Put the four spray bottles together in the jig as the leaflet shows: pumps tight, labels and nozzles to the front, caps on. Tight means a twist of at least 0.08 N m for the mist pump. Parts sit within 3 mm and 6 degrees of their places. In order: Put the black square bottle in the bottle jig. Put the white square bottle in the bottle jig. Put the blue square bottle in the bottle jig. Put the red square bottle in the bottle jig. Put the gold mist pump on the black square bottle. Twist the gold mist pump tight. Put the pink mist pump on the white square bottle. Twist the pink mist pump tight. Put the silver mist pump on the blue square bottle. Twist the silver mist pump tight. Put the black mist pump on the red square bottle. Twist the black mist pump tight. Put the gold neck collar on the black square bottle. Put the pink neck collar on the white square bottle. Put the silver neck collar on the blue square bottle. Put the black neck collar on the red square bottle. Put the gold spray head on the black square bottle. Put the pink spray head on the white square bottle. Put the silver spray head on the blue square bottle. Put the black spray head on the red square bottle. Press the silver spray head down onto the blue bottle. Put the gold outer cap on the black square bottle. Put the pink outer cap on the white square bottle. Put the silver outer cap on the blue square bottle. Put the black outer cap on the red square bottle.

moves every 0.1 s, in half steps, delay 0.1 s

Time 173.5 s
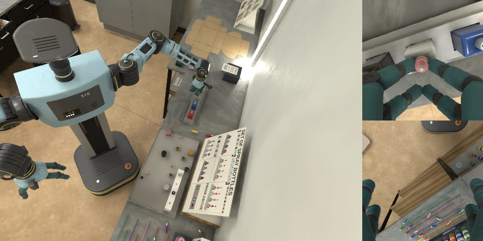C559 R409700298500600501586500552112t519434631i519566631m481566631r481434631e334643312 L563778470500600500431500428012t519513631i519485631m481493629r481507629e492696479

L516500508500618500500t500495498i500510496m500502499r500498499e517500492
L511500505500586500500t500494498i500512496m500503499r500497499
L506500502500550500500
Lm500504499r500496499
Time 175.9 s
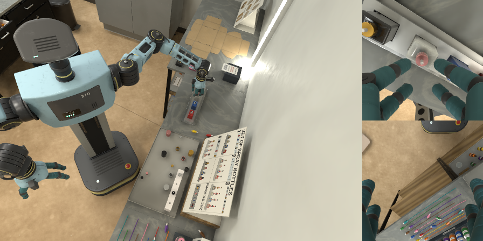C559 R410700298500600501586500552112t519434631i519566631m481566631r481434631e334643312 L562774465500600500530500405026t519521631i519479631m481479631r481521631e491695480

L517498485500352500500e515510491
L519498489500352500500e515510491
L520498494501352498500e518510490
L520498499501352498500e515510491
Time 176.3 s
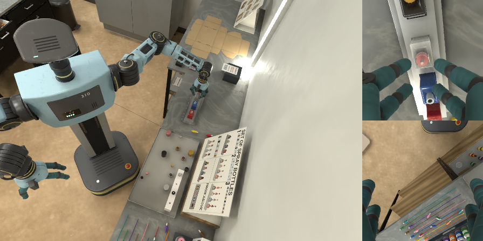C559 R410700298500600500586500552112t519434631i519566631m481566631r481434631e334643312 L565774462500600500592500460026t519521631i519479631m481479631r481521631e494697478

L519498503500352500500e515508491
L519498508500354500500e515508491
L515498510500370500500e513510492
L512498510501394498500e509508494
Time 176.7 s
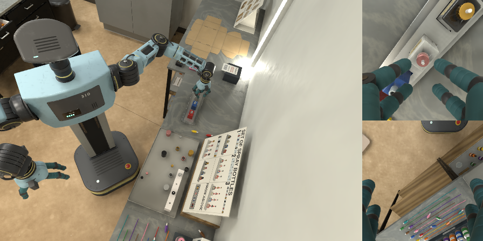C559 R410700298500600501586500552112t519434631i519566631m481566631r481434631e334643312 L568774462500600500590500544026t519521631i519479631m481479631r481521631e497698477

L506498506501432498500
hold
L499498502500488500500
hold
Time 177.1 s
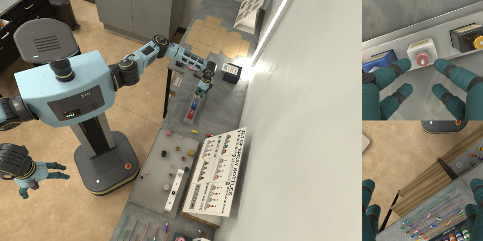C559 R410700298500600500586500552112t519434631i519566631m481566631r481434631e334643312 L570774464500600500559500580026t519521631i519479631m481479631r481521631e497699476

hold
hold
L497502501t500495500i500505500m500504500r500495500
L497504501
L497504501t500495500i500505500m500504500r500495500
